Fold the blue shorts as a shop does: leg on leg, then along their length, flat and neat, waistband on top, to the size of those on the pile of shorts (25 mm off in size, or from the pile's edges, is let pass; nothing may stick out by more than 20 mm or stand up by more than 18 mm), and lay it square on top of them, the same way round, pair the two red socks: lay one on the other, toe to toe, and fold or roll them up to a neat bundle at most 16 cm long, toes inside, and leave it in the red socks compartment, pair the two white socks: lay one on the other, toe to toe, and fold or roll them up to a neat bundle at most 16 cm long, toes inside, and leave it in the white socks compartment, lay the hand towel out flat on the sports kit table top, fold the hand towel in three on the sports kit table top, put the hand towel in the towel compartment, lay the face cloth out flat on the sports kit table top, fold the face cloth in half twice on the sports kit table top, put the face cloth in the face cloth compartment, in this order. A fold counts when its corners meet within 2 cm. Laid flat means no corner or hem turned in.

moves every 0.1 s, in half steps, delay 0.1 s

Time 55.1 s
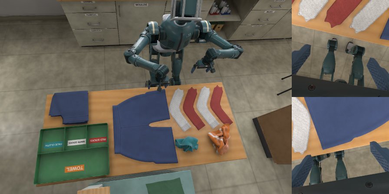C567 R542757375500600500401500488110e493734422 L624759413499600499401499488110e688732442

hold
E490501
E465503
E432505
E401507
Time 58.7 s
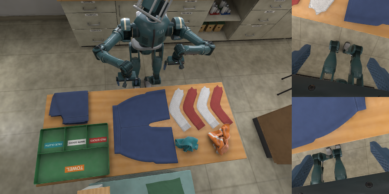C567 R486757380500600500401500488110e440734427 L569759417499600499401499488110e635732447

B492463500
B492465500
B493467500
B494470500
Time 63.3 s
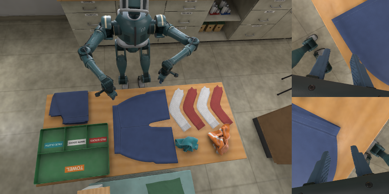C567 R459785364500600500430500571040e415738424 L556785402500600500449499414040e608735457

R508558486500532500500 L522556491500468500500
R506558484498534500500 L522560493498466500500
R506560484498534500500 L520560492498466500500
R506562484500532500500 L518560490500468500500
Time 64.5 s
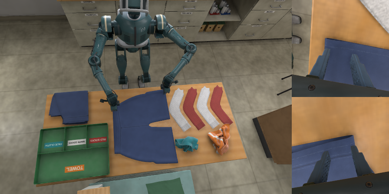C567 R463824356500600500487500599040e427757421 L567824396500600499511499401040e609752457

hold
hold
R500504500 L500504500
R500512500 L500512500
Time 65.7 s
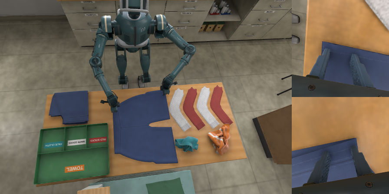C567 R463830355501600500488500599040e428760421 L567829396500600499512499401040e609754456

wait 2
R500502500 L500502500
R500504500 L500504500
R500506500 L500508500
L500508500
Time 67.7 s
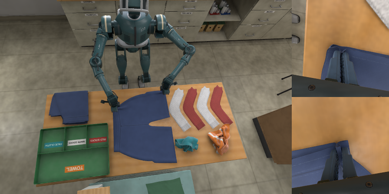C567 R463830355501600499488501599009e428760421 L566829396500600499512499401004e608755456

hold
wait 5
R498510500
hold
R498508500
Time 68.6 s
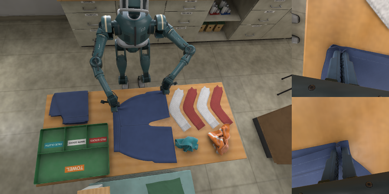C567 R463830355501600500488500599008e428760421 L566829396500600499512499401004e608755456

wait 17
R498510500
hold
R498508500
hold
hold
hold
hold
hold
hold
hold
hold
hold
hold
hold
R498510500
hold
R498508500
hold
hold
hold
hold
hold
hold
hold
R498498504 L502498504
R498486506 L502486506
R498478506 L500476506
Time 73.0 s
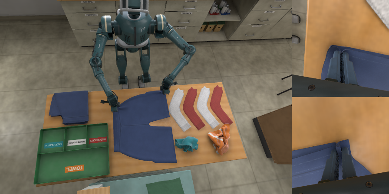C567 R463829356501600500487500599008e428760421 L567829397500600500512500401004e608755456

R498472506 L498472508
R498470508 L500474508
R498472508 L502476506
R498484504 L502484504
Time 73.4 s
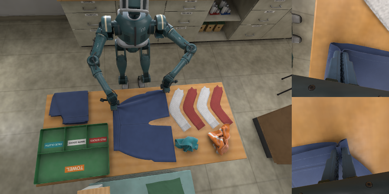C567 R462824357501600500488500599008e424757422 L566823398500600499512499401003e610753458

R498494500
hold
R500500500
hold
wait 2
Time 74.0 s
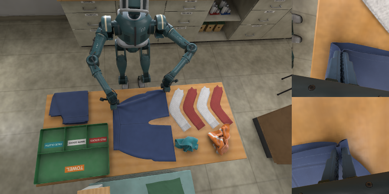C567 R462822358501600500488500599008e423756422 L566822398500600500512500401003e610752458

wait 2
R498498512 L500498512
R495496526 L499496526
R495494538 L497492538
R493494546 L495490544
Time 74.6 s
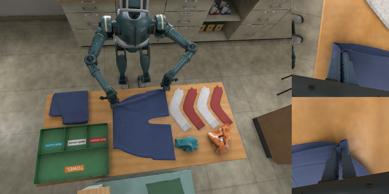C567 R462822361501600500488500599008e420756422 L566821402500600500512500401004e612752460

R493494548 L497492548
R491496548 L497494550
R491496548 L495494550
R491498548 L495492548
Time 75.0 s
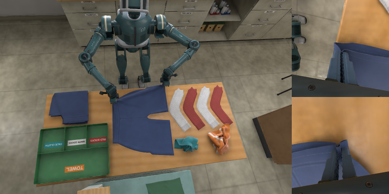C567 R460821371501600500488500599008e410754426 L565820412500600499512499401004e616751465

R493498548 L495492548
R493496546 L493492548
R493494546 L493494550
R493494546 L495494548e512490520
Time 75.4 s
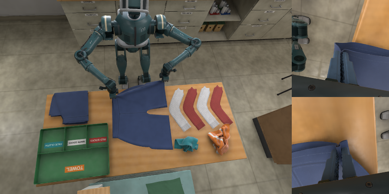C567 R459820381501600500488500599008e402754429 L564818422500600499512499401004e620750470

R495494548 L493496546
R495496548 L493496546
R495498548 L495496548
R495498548 L497494550
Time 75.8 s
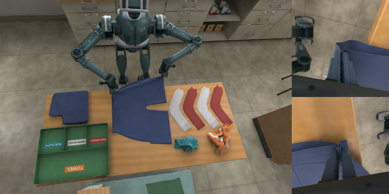C567 R458819391501600500488500599008e396753433 L562817432500600499512499401003e623749475

R495498548 L495494550
R495498548 L495496548
R497498548 L495496546
R499498548 L495496546
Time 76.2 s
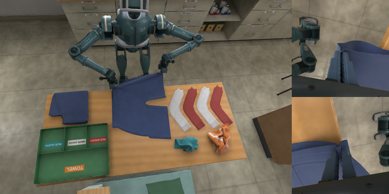C567 R457818401501600500488500599008e391753437 L561816442500600499512499401003e625749481

R497498542e486490512 L493494544
R495500536e486492512 L493496540500500498495
R493498530 L495498532
R493500526 L499498524
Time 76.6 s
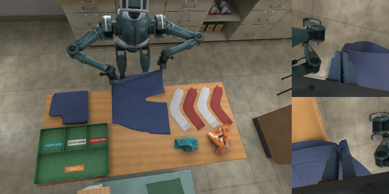C567 R456818410501600500488500599008e388752440 L560815451501600499512499401002e627749485

R496500514 L502498514
hold
hold
R500500500
hold
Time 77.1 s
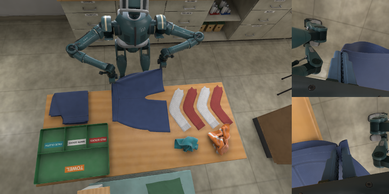C567 R456818412501600500488500599008e386752441 L560815453501600499512499401002e627750486

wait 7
R500494496 L500486496
R500486494 L502470492
R500478490 L504456484
R500474488 L507448478
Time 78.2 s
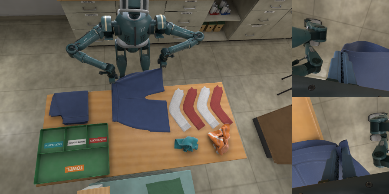C567 R456817412501600500488500599008e386751441 L560812452501600499512499401002e627749486

R498472486 L507444472e498474494
R498474484 L505446470e494472488
R498476484 L503446468
R500476482 L501448468
